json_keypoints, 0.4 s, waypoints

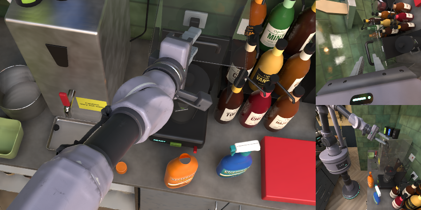R 561 283 650, 79 42 -45, -33 -33 -89, 32. Camera 207 -32 1303, 29 33 -90, 81 -59 4
{"arm": {"points": [466.1, 232.1, 704.1, 569.2, 291.1, 673.0, 552.1, 274.2, 627.3]}}

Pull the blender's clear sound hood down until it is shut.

{"arm": {"points": [473.2, 239.5, 696.3, 573.7, 291.7, 654.5, 564.9, 283.1, 631.0]}}
